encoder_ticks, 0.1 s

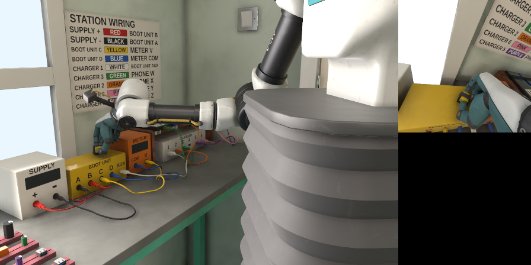R joints 6 29 86 -5 -60 74, 490 -496 88, 30 4 -95, 46 -88 11, 9, tips 18 30 106, 18 63 108, 6 44 68, -10 40 61, -21 40 55. Torso joints 433. Base. Camera 246 434 361, -5 -97 -23, -100 5 0
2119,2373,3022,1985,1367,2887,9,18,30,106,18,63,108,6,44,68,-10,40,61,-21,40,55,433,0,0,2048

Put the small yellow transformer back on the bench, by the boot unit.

2120,2376,3032,1990,1357,2886,0,18,34,104,19,56,105,6,44,65,-10,40,58,-21,40,53,433,0,0,2048
